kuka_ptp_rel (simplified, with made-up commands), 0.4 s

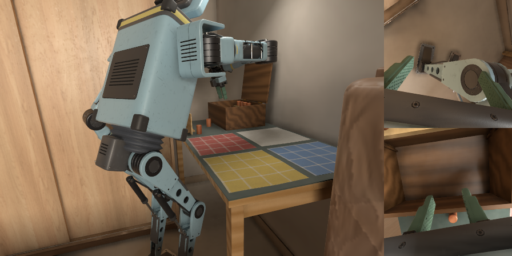R joints 115 20 -92 110 -104 96 -61, 460 -55 951, 25 -13 -96, -48 -88 0, 46. L joints -17 13 -3 83 -120 34 -28, 93 234 463, 24 -43 -87, 9 -88 46, 110. Torso joints 424. Base. Camera -558 -711 1073, 72 65 -24, 66 -75 -6

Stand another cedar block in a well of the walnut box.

R: PTP_REL {A1 -0.77, A2 -8.61, A3 0.26, A4 4.76, A5 1.12, A6 2.78, A7 9.97}
L: PTP_REL {A1 -0.01, A2 -0.02, A3 0.00, A4 0.03, A5 -0.07, A6 0.01, A7 0.05}
